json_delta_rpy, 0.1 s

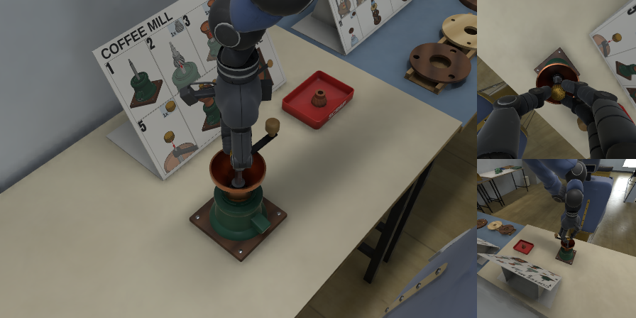R 502 31 209, 0 0 -100, 77 -64 0, 16, tips 0 -20 176, 15 18 178, -15 18 178. Camera 103 434 873, 45 -45 -77, -71 -70 0

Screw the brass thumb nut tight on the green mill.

{"arm": {"grip": 0.00, "middle": {"middle_x": 0.0, "middle_y": -1.0, "middle_z": -0.5}}}
